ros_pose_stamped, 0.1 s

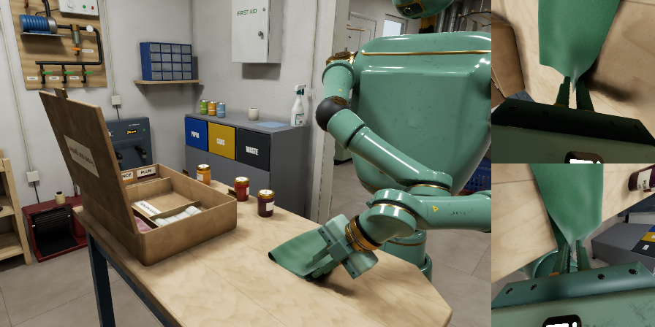R 319 26 27, -1 -62 -78, 0 -78 62, 13. L 541 28 28, 18 -60 -78, 0 79 -61, 13. Base. Camera 1045 343 438, -65 -70 -30, -73 68 1
right_pose: {position: {x: 0.3188, y: 0.0260, z: 0.0271}, orientation: {x: 0.945, y: -0.002, z: -0.004, w: 0.328}}
right_gripper: {position: 0.0128}
left_pose: {position: {x: 0.5413, y: 0.0280, z: 0.0285}, orientation: {x: -0.028, y: 0.943, z: -0.322, w: 0.083}}
left_gripper: {position: 0.0127}
base: {forward: 0.0000, left: 0.0000, turn_left: 0.000}

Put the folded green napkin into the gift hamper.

right_pose: {position: {x: 0.3193, y: 0.0381, z: 0.0269}, orientation: {x: 0.949, y: 0.001, z: -0.001, w: 0.316}}
left_pose: {position: {x: 0.5413, y: 0.0410, z: 0.0280}, orientation: {x: -0.027, y: 0.944, z: -0.316, w: 0.084}}
